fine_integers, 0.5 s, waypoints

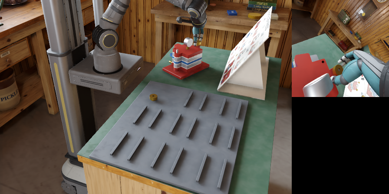R 456 172 124, 0 -1 -100, 3 100 -1, 44, tips 13 11 104, 18 68 105, 3 68 105. Base. Camera 728 -1112 657, -32 77 -55, 92 38 -1
45628,17236,12429,441,31402,-84,4424,1271,1101,10441,1776,6790,10529,289,6781,10504,0,0,0

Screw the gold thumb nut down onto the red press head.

45717,17046,12381,-11512,29220,13,4426,1288,1143,10435,1776,6810,10530,290,6786,10499,2,4,1
